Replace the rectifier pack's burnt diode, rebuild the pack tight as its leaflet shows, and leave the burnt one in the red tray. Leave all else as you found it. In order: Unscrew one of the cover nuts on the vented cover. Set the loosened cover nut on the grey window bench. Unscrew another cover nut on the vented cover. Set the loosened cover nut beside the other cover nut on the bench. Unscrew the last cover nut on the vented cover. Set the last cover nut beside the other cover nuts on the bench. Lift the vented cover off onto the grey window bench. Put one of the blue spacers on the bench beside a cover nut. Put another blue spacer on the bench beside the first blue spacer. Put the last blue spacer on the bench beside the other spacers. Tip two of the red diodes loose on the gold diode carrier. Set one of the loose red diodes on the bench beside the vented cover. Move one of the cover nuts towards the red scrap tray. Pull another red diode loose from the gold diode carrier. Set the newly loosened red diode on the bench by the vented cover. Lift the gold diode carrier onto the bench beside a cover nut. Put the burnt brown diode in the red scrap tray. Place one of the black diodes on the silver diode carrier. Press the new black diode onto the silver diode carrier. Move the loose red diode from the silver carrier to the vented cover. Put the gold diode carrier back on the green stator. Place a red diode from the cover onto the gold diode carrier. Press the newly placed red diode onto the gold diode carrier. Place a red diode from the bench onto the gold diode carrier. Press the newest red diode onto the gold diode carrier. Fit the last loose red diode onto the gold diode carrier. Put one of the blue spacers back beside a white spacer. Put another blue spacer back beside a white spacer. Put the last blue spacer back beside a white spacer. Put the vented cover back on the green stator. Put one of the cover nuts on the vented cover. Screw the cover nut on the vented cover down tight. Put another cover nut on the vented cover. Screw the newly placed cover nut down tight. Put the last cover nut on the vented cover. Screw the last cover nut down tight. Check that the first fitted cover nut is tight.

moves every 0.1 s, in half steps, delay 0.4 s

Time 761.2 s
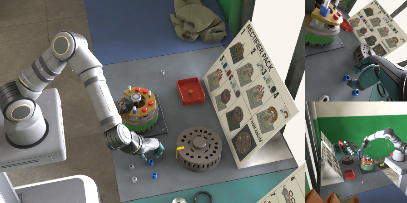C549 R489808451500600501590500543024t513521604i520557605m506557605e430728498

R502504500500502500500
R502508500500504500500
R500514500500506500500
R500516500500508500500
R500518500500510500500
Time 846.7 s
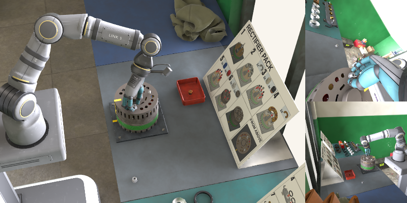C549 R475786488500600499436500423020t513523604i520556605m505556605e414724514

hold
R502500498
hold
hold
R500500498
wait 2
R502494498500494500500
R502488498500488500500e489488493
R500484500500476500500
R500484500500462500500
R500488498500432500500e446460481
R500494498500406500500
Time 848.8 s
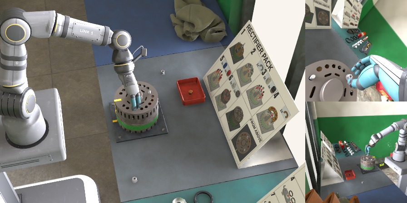C549 R476782487501600500545500411021t513523604i520556605m505556605e391706491

R502498500502386498500
R502498498502386500500
R502500496500384500500
R502500498500384500500
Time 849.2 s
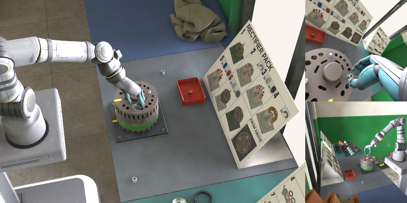C549 R476783487500600501594500465021t513523604i520556605m505556605e386708459

R502500498500384500500
R502502500500384500500
R502502500500382500500
R502502500500382500500e595606482
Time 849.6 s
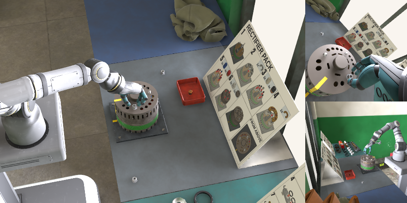C549 R476782488500600501596500529021t513523604i520556605m505556605e386719438

R502500500502382500500
R502500500500384500500
R502500500500384500500
R502500502498384500500e598524558
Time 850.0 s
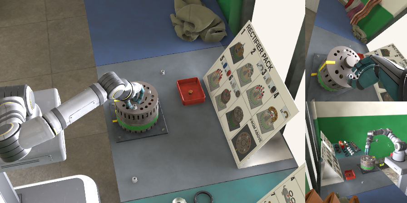C549 R476782488499600501543500590021t513523604i520556605m505556605e402748421

R502500502498382500500e591502569
R502498502498382500500e574464577
R502496500498384500500e555432583
R502496500500388498500e541422586
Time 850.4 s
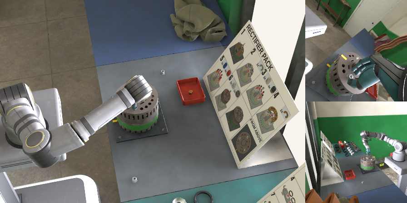C549 R475783488499600501479499598021t513523604i520556605m505556605e415756425

R502498500500410498500e522428574
R502500500498436498500e508438558
R500506498498462498500e502458536
R500510498498476498500
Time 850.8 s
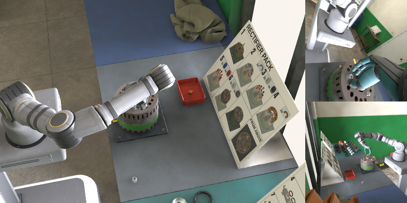C549 R475783488498600500418498557021t513523604i520556605m505556605e430752439

R500510498e499490510
R502508500
hold
R500502500500500500500
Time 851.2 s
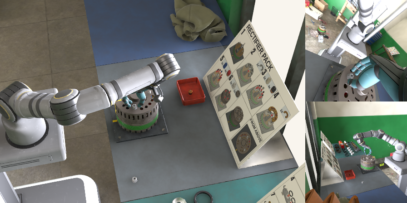C549 R475784488499600499402499521021t513523604i520556605m505556605e433741450

R500500500
hold
hold
Rt500504500i500495500m501496500e498490504
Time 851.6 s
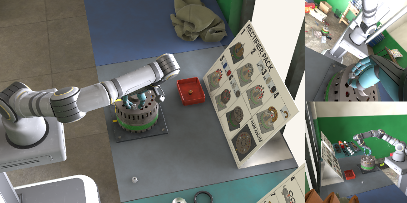C549 R475786488499600499402499518021t513523604i520556605m505556605e433740451

hold
Rt500504500i500495500
Rt500503501i500495500m500496501
Rt500503501m500496501
Rt500502500i500499500m500499500
Rt500504498i499497498m500499498
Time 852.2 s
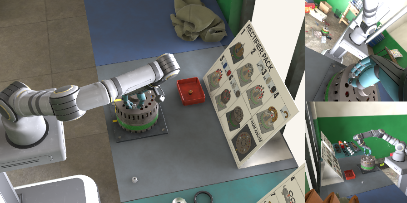C549 R475786488499600499402499518014t513526604i520552605m506552605e432739452

Rt499502499i499498499m500498499
Rt500502499i499497499
Rt501509498i499494499m499495499
Rt502517494i498490497m499492496
Rt501514496i499492498m499493497
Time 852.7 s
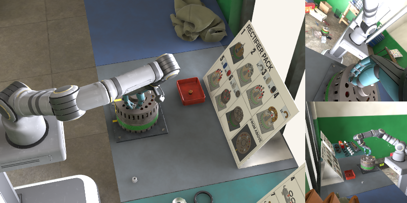C549 R475786488499600499402499518009t513529604i520550605m506551605e432739452

hold
Rt501512496
Rt501510496i498495498m500494497
Rt501508497i498496498m500496498
Rt501506498i499497498
Ri499497499
R500498502t501509497i499495498m500495497
Rt501512496i498494498m500493497
Ri498493498
Rt501515494i498492497m500492496
Rt501516494i498491497m500491496
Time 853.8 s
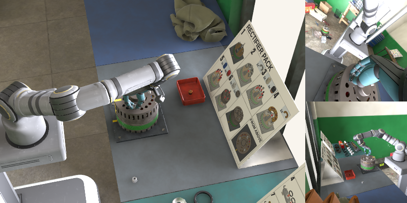C549 R475786488499600499402499518006t513530604i520549605m505550605e432739452

hold
R500498502500502500500t501515494
R500498502500512500500t501514495i499492497m500492496
R500498502500526500500t501513495i499493497
R500498502500544500500t501512496m500493497
R500498502500556500500i498495498
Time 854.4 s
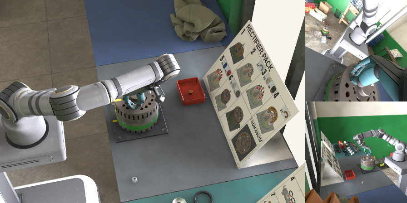C549 R475786488499600499402499518005t513531604i520548605m505549605e432739452

R500498500500564500500t500511496
R500498500500568500500
R500498502500568500500m500494497
R500498502500568500500
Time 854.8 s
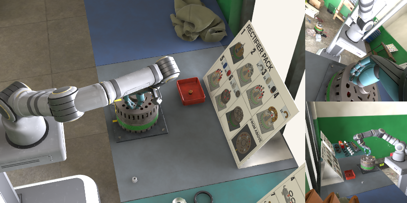C549 R475786488499600499405499532005t513531604i521548605m505549605e431738450

R500498502500568500500
R500498502500568500500
R500498502500568500500t501513496i498494498
R500498502500568500500
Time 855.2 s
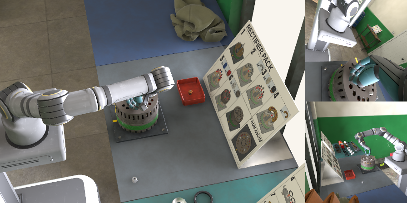C549 R475786488499600499427499568006t513530604i520548605m505549605e424735444

R500498502500568500500
R500498502500566500500
R500498502500566500500t500512496i499496499
R500498502500566500500t500510497m500497499
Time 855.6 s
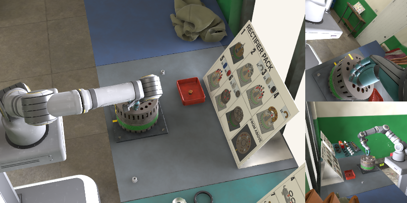C549 R476786488498600500463500593006t513530604i520548605m505549605e415729441

R500498502500568500500t500509497i500497499
R500498502500568500500t501508498m500498499
R500498502500568500500t502506498i500498499
R500498502500566500500t502504498i499499499m501499499
